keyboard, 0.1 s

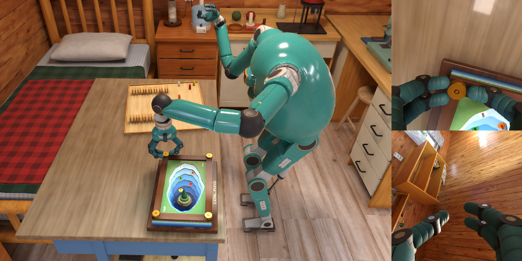R 45 576 1741, -42 -56 -72, 87 -47 -15, 20, tips 0 -20 145, 12 18 147, -12 18 147. L -111 860 929, 0 100 0, 99 0 17, 21, tips 0 21 130, 12 -17 131, -12 -17 131. Base. Camera 1765, 0 62 78, 100 0 0

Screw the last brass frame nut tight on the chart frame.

L> r1 q11 z9 index 0 -3 0 middle 0 -2 0
